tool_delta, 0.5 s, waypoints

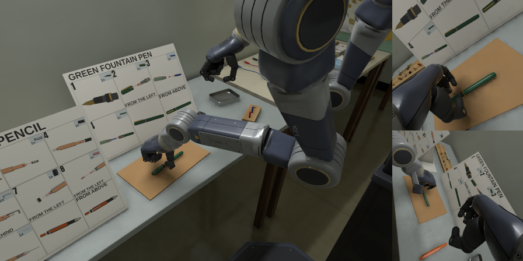R 69 371 741, 0 100 0, -100 0 6, 13, tips 17 28 107, 18 67 108, 6 43 74, -10 40 66, -22 39 60. L -106 585 609, 0 100 0, 76 0 -65, 16, tips 16 -25 106, 17 -69 108, 6 -44 74, -10 -40 66, -21 -39 60. Base. Camera 611, 0 60 80, 100 0 0

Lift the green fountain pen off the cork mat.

R500500500500500500501t501500499i500500499m500500500r500500500l500500500 L500500529501499500499t500500500i500500499m500501500r500500500l501500499 B500500500
